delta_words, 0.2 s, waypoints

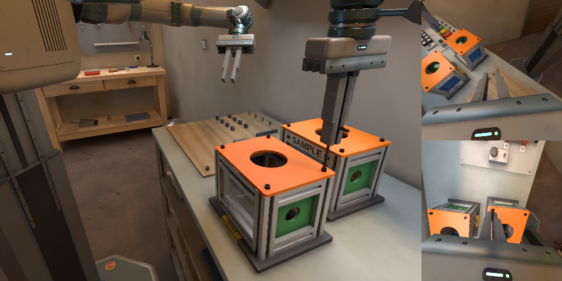R 211 178 400, 0 100 0, -93 0 -38, 4. L 56 141 825, -23 71 -67, -95 0 32, 20. Base. Camera 422, -1 41 91, 100 3 0

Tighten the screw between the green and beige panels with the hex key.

R left 1 down 3 cw 23 close 4 L right 0 B500500500
